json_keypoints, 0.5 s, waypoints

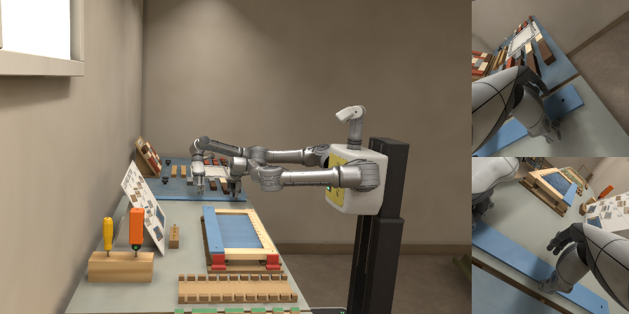R 726 -349 898, -1 1 -100, -1 100 1, 64, tips 12 11 134, 25 91 136, 6 91 135, -11 44 71. L 537 -346 858, 0 0 -100, -5 100 0, 37, tips 13 -14 127, 16 -88 128, 7 -47 80, -11 -43 71. Base. Camera 845 1733 1475, -14 -97 -18, -99 13 6
{"right": {"points": [726.4, -349.9, 1017.6, 726.3, -390.8, 897.3, 725.1, -307.3, 897.9], "thumb": [12.1, 11.1, 134.1], "index": [25.4, 91.1, 135.8], "middle": [6.4, 90.5, 135.3], "ring": [-11.1, 43.5, 71.3]}, "left": {"points": [537.1, -346.0, 978.3, 535.5, -317.7, 858.2, 538.6, -374.5, 858.3], "thumb": [13.2, -14.1, 127.1], "index": [16.4, -87.7, 128.4], "middle": [6.9, -46.8, 79.9], "ring": [-10.8, -43.4, 71.0]}, "base": [0.0, 0.0, 0.000]}

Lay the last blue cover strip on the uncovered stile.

{"right": {"points": [726.2, -349.6, 1017.5, 725.9, -390.9, 897.4, 725.4, -307.4, 897.7], "thumb": [12.3, 10.5, 134.1], "index": [25.4, 91.2, 135.8], "middle": [7.4, 90.7, 135.3], "ring": [-11.1, 43.5, 71.4]}, "left": {"points": [537.3, -346.2, 969.3, 535.8, -317.3, 849.3, 538.9, -375.2, 849.3], "thumb": [13.3, -14.2, 127.1], "index": [16.4, -88.2, 129.7], "middle": [6.9, -47.2, 79.6], "ring": [-10.8, -43.6, 71.5]}}
